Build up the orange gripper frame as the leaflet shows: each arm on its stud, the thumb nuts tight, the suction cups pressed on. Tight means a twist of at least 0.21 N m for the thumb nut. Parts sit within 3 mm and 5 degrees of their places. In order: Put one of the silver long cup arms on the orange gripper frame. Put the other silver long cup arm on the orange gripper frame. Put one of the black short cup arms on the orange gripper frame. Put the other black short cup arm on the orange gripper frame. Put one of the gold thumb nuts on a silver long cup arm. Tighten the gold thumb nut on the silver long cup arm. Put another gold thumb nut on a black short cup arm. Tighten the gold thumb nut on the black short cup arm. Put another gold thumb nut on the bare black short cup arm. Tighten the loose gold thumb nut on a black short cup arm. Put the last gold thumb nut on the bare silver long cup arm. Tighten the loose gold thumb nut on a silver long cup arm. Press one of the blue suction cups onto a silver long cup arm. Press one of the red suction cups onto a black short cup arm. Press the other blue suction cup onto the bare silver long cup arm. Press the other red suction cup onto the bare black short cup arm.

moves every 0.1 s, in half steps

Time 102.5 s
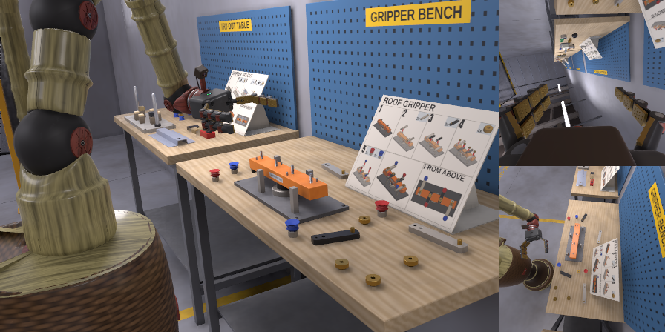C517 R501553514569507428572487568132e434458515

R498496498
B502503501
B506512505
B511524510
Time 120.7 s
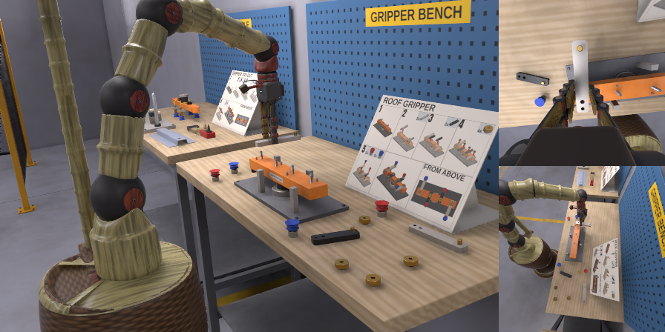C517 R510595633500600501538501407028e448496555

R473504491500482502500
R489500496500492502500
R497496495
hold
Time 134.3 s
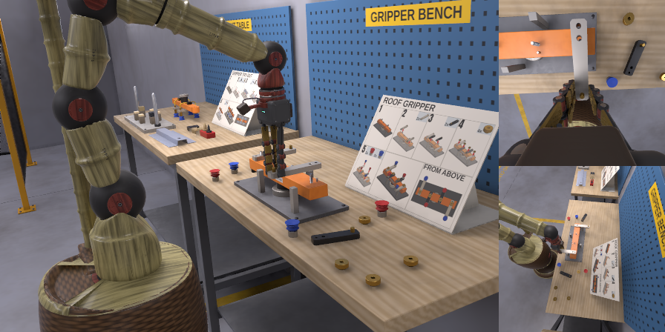C517 R511596552499600500543500410027e421487520

hold
hold
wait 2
R501496496
hold
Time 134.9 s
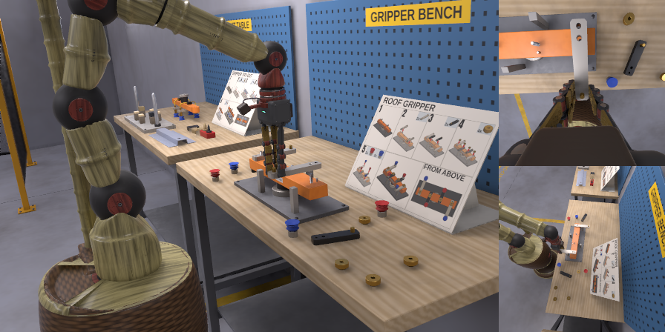C517 R511596551499600500543500410027e421487520

R499496496
hold
hold
R498500498
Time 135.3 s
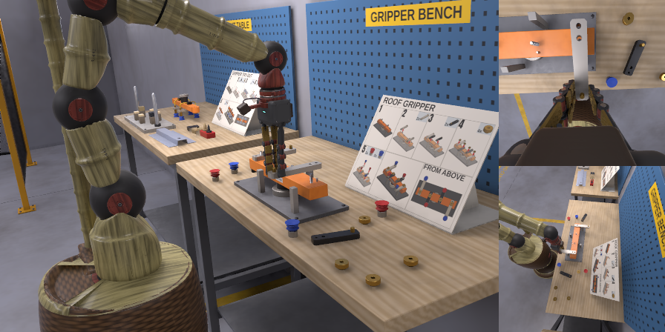C517 R511596551499600500543500410027e421487520

R498506498
R498510498
R498512500
R498514500
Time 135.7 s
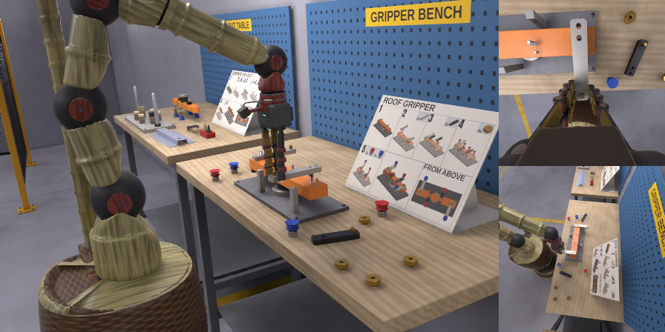C517 R511599551499600500543500410027e422487520

R498512498
R498508498
R498502498
hold
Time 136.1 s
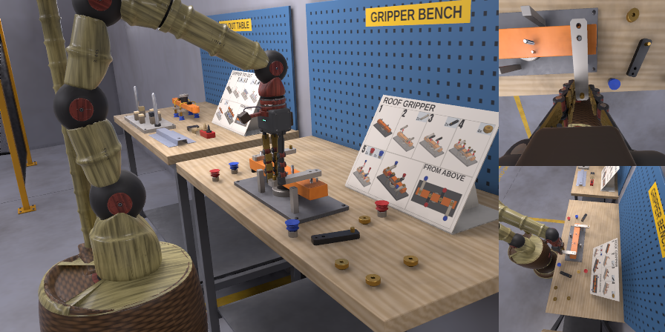C517 R511602551499600500543500410027e423487520

hold
R498502498
R498508498
R500516498
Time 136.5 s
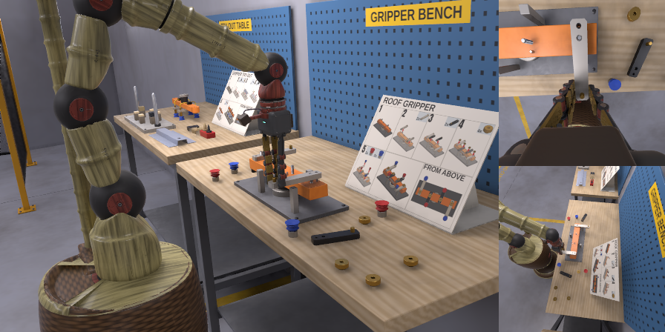C517 R511603551499600500543500410027e424488520

R500518498
R498514498
R498506498
R498500498
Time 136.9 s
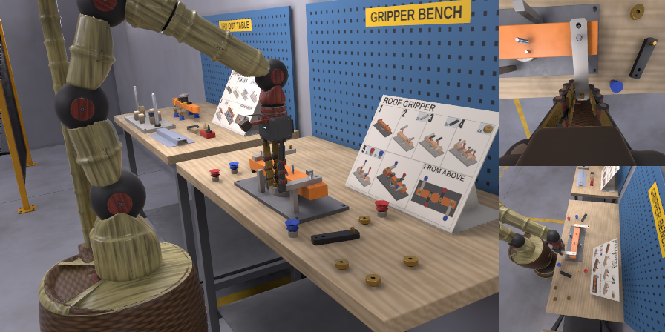C517 R511607551499600500543500410027e425488521

hold
hold
R498498498500500500514
hold
hold
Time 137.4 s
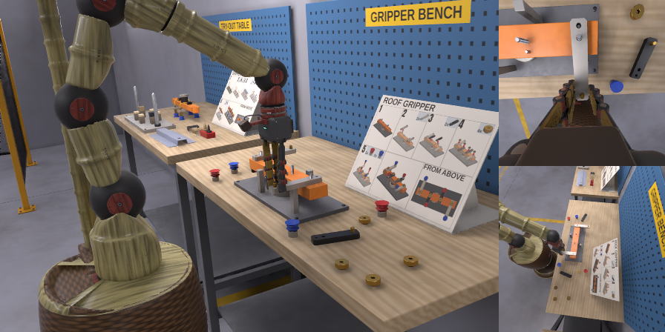C517 R511607551499600500543500410030e425488521

hold
hold
hold
R498490498
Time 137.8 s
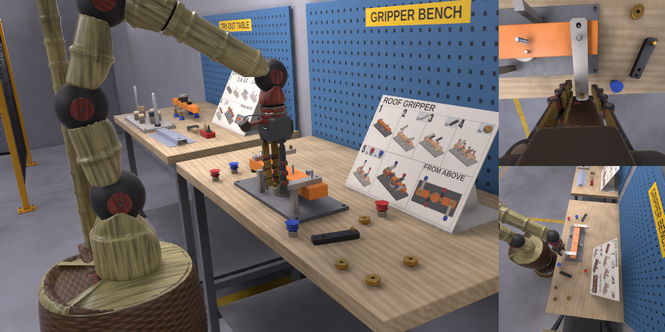C517 R511607551499600500543500410042e425488521

R498476498
R510458488503504492500
R528444468508508479500
R546452443509514469500
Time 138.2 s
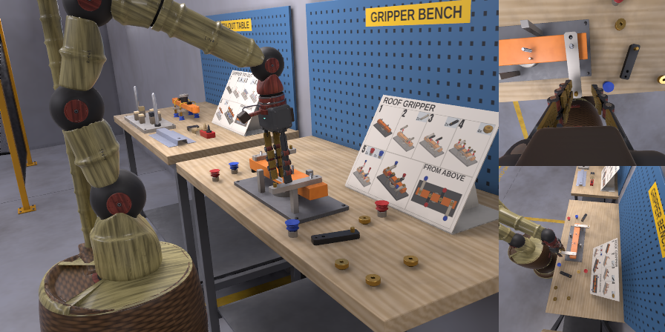C517 R515598547510599504539500408042e419487519

R566476422509520463500
R578508412503522470500
R578530412499520484500
R571548419497518504500
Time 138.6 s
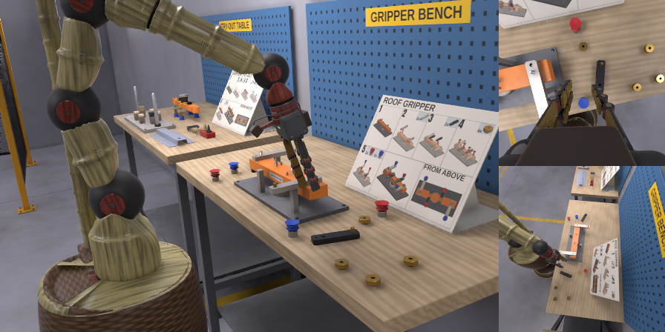C517 R531601529526596504524497403042e419488518

R558558425496514524500
R545562439496510534500
R530558457496508534500
R517546473496504524500
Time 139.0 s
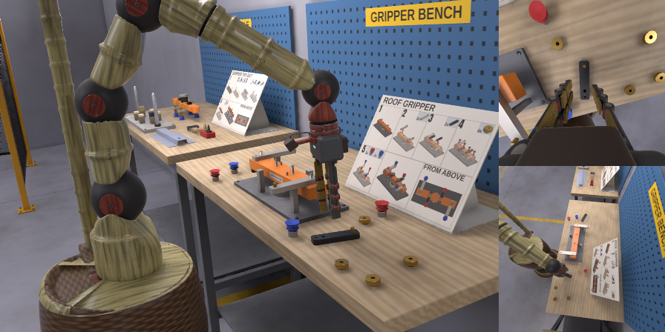C517 R541613517503600501517501402041e446492518

R507530485498502512500
R499514494
R498504500
hold
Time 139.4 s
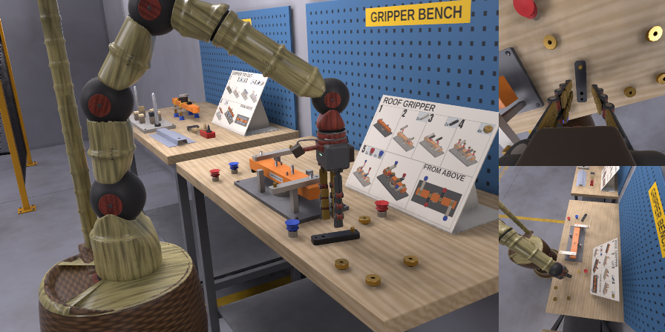C517 R542617516500600501517501401042e452494517

hold
hold
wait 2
R496496501
hold
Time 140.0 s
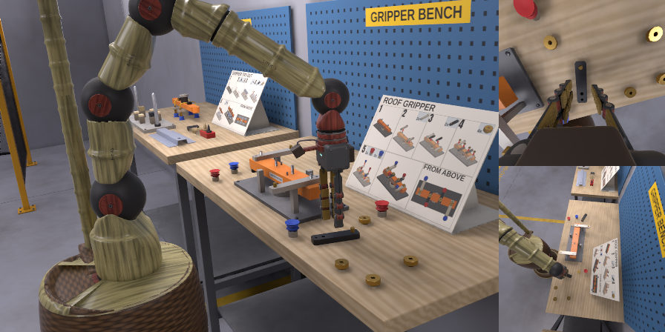C517 R542617516500600501517501401042e452494517

hold
hold
R498504500
R498514500
R498526500
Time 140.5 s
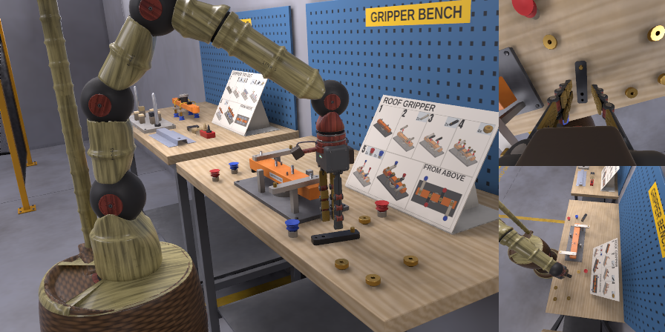C517 R542619516500600501517501401042e453494517

R498532502
R498532502
R498524500
R496516499
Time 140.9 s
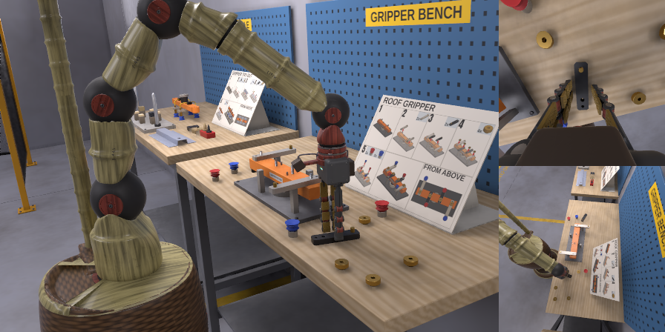C517 R542626516500600501517501401042e457496517

R498508500
R498502500
hold
R498496502500500500474
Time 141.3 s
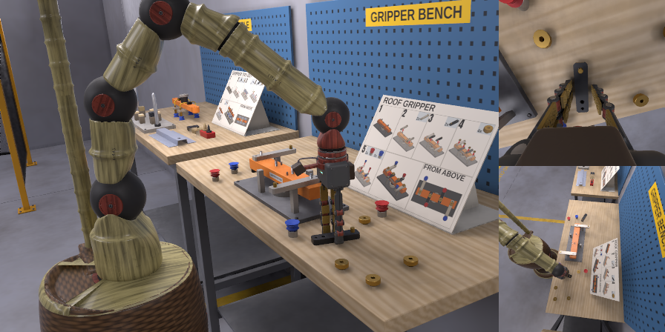C517 R542627516500600501517501401042e458497517

R498496502
hold
hold
hold
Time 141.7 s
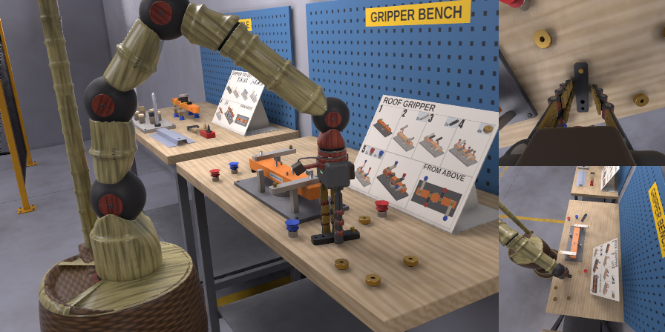C517 R542627516500600501517501401038e458497517

hold
hold
hold
hold
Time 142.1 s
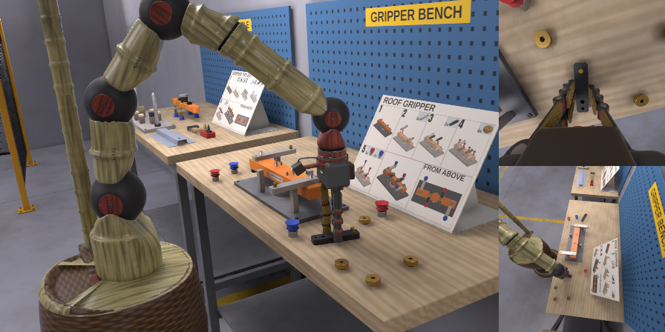C517 R542627516500600501517501401028e458497517

hold
hold
R498492500
R498484500
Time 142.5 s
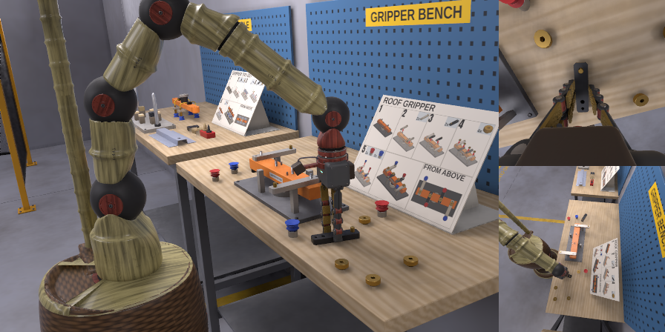C517 R542627516500600501517501401027e457497517

R498468500
R496458499
R498450500
R498448500
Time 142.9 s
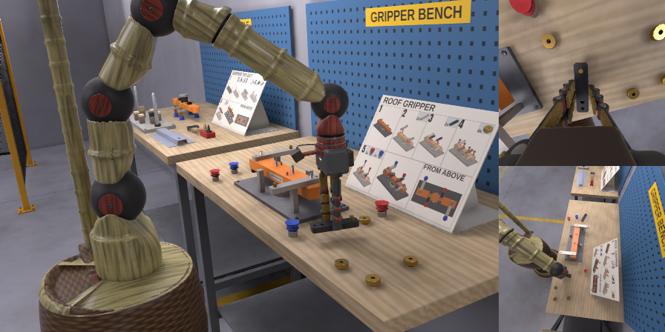C517 R542618516500600501517501401027e453495517

R500458500
R498474500
R498488502
hold
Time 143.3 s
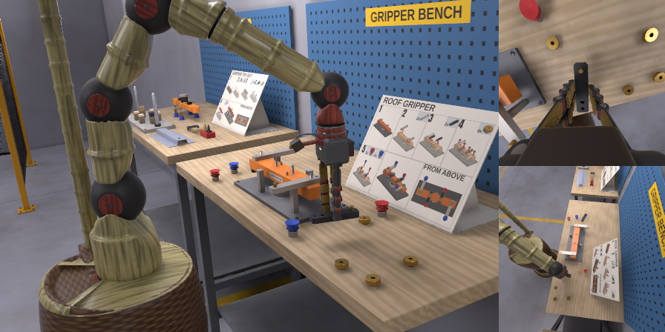C517 R542614516500600501517501401027e451493517

R498496500
hold
R498494502
R496486513
R493476529500496500500
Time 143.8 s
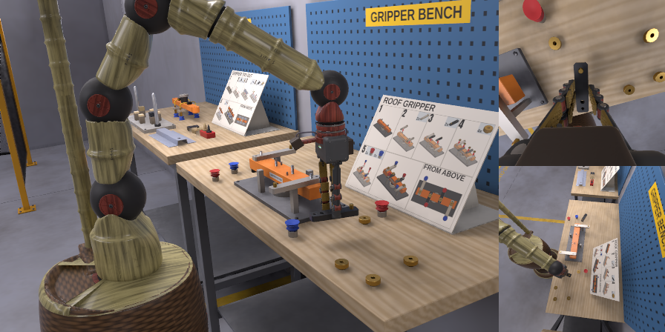C517 R541612518500600501517501401027e450493517

R488462555500492500500
R484448578500490500500
R481442596500490500500
R479444608502488500500
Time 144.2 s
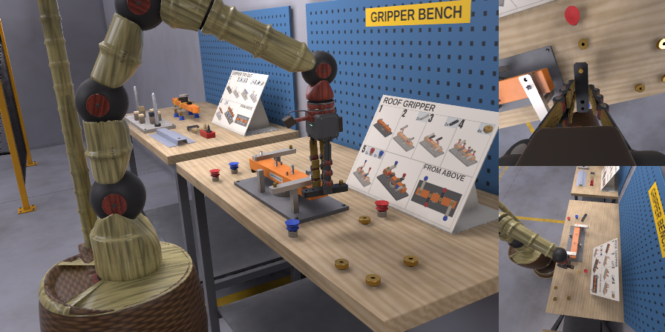C517 R538602536500600500525500403027e445491521

R478448614502488500500
R480454616502488500500
R480462616502488500500
R478470616502488500500
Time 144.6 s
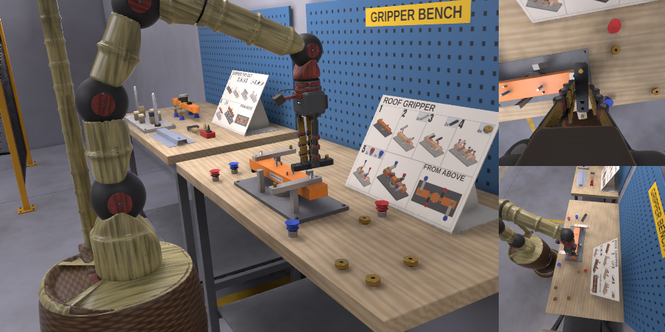C517 R534593561500600499533499406027e442490526

R478482614502488500500
R479496606502488500500
R485508587504490501500
R489516565504492501500
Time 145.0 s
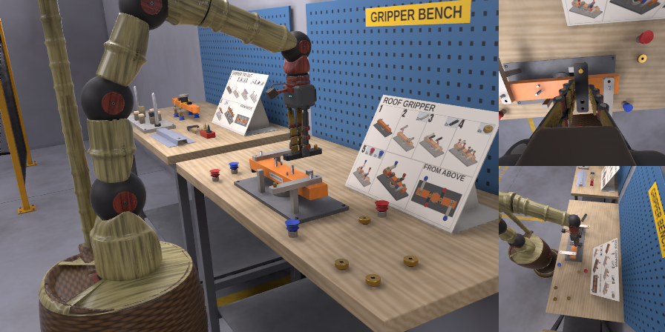C517 R530593583500600499541499409027e444491533

R491518541502494500500
R494514521502496500500
R497506508
hold
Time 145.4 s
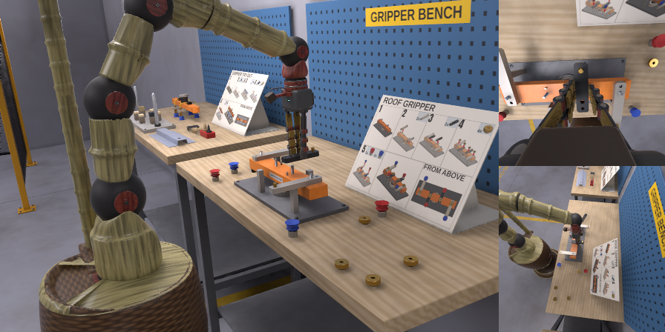C517 R529596588500600500543500410027e446492536

Re513494508
hold
hold
R498502498
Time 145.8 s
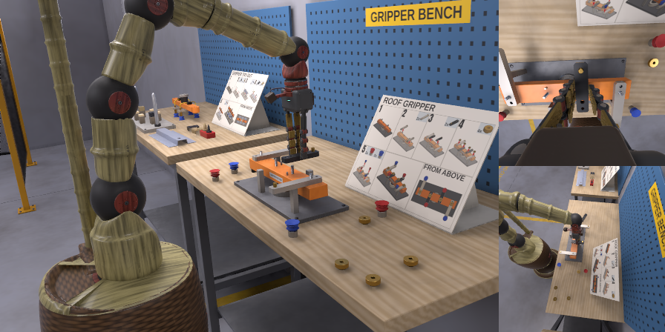C517 R529597588500600500543500410027e446491536

R499508496
R499514496
R498518498
R498522498
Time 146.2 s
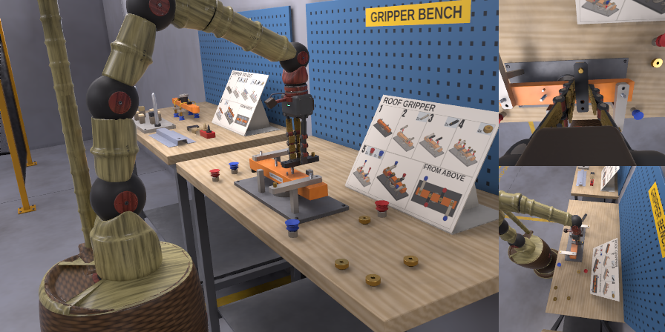C517 R529600588500600500543500410027e447492536

R498524498
R498524498
R498516498
R498510498
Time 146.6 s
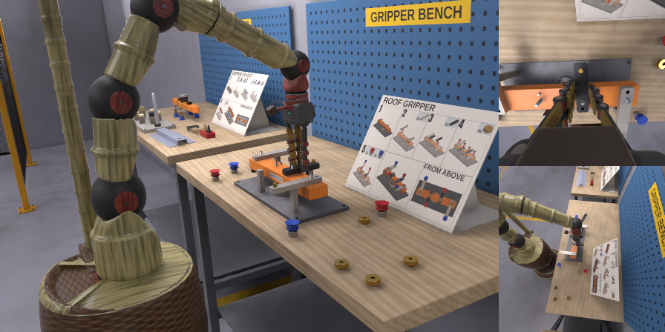C517 R529606588500600500543500410027e448493537

R498506498
hold
hold
R498500498500500500513
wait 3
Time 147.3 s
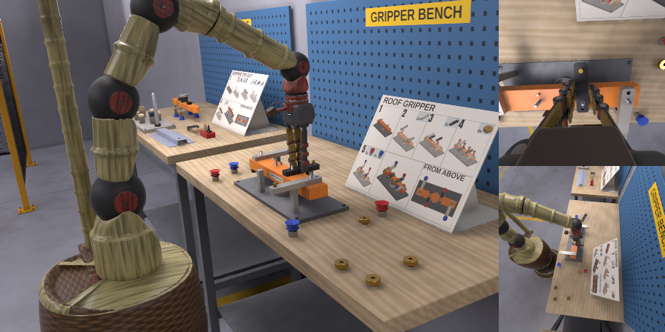C517 R529606588500600500543500410027e449493538

hold
hold
hold
hold
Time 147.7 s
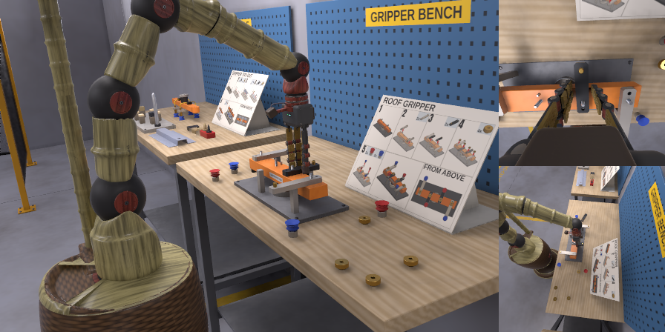C517 R529607588500600500543500410041e449493538

R498488498
R500472498
R493454517503494494500
R479446553509480485500
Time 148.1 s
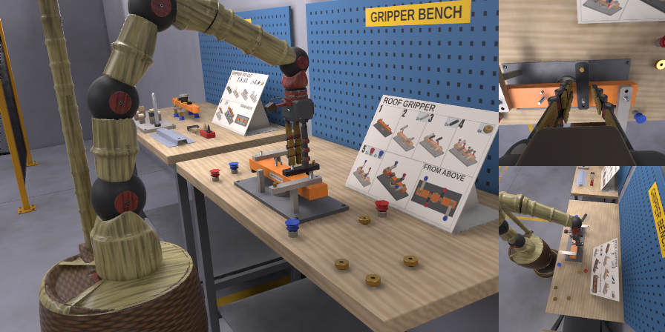C517 R529602589501600501545500411041e446492537

R465448585517466473500
R457456606527458460500
R455466616530454458500
R453476618522452465500
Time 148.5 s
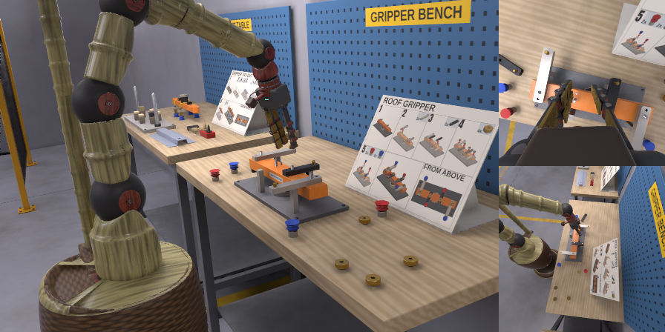C517 R520593611524595520569498427041e432489532

R455486620514452476500
R454494622505452485500
R451504619498454489500
R449512617498454489500
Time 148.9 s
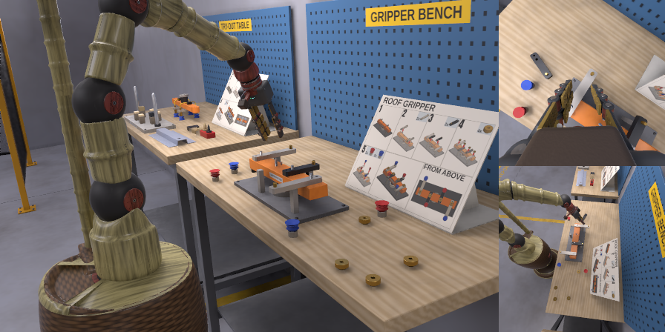C517 R512592634528590532587490451041e432490538

R450522613492456497500
R450536609479458506500
R456552600467462515500
R463562585460466519500
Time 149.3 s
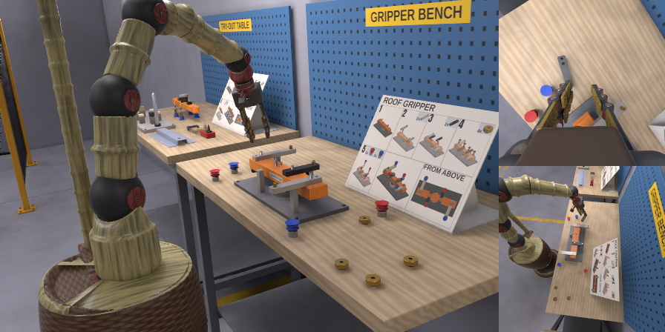C517 R500600662515596525598488486041e441497560

R468564567460472521500
R475560548469480517500
R482552531480486511500
R489536516491490505500
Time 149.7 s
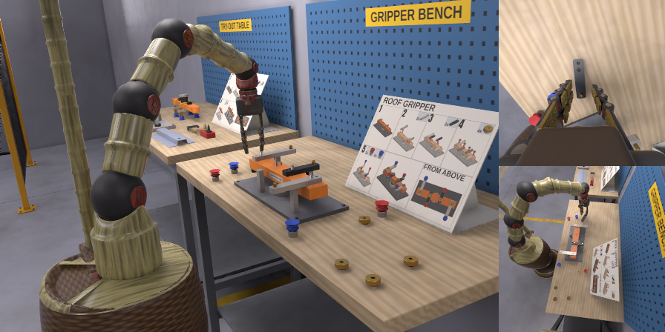C517 R495613674500600501600500505041e450513583

R493522507498494502500
R496508501
hold
hold
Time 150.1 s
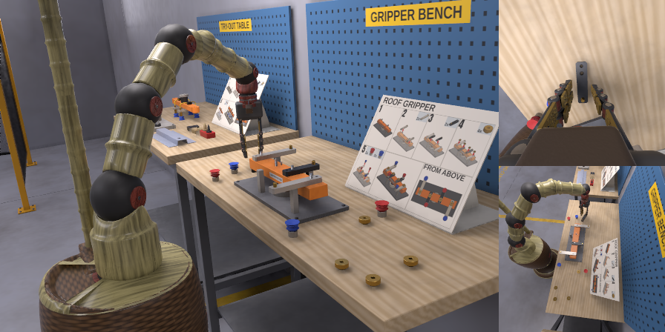C517 R494617675500600499600500507041e450515586

hold
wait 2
R501496494
hold
hold
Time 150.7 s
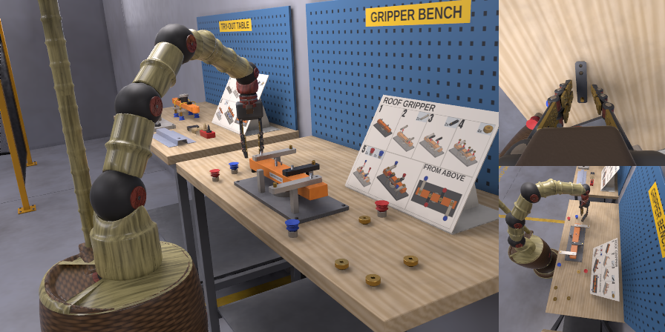C517 R495617675500600500600500507041e450515585

hold
R498504498
R498512498
R499524496
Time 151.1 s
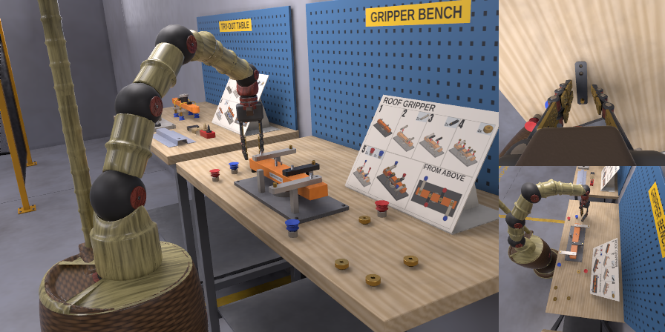C517 R495619675500600500600501507041e451516586

R498532498
R498532498
R499524496
R499514496
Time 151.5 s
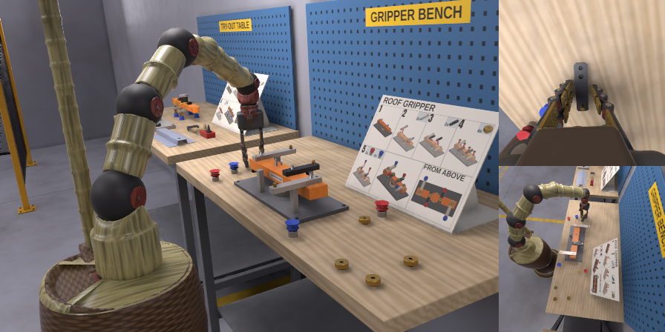C517 R495626675500600500600501507041e451518587

R499506496
R498500498
R498498498
R498496498500500500475
hold
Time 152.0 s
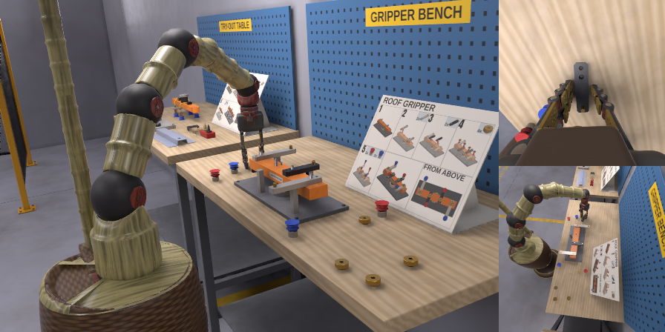C517 R494627675499600500600501507041e451518588

R500496498
Re502520502
hold
hold
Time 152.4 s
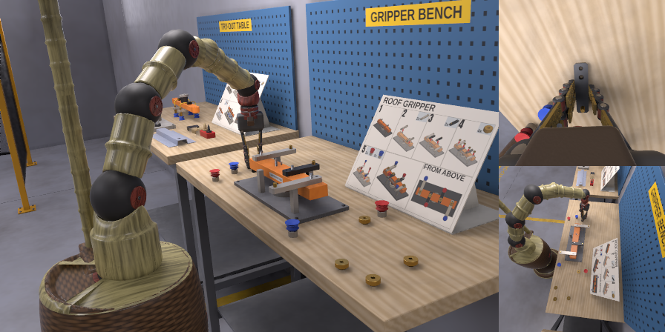C517 R495627675500600500600501507028e451519588

hold
hold
hold
R498490498
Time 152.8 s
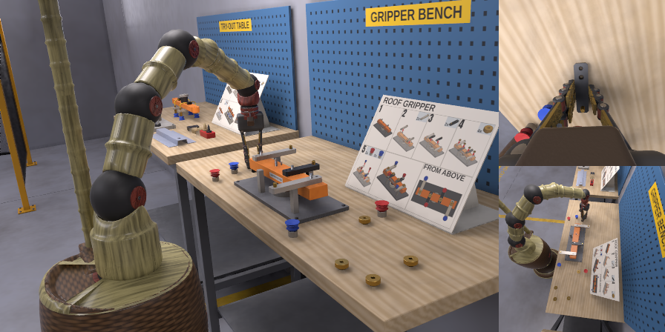C517 R495627675500600500600501507027e451519588

R498482498
R498468498
R499458496
R498448498
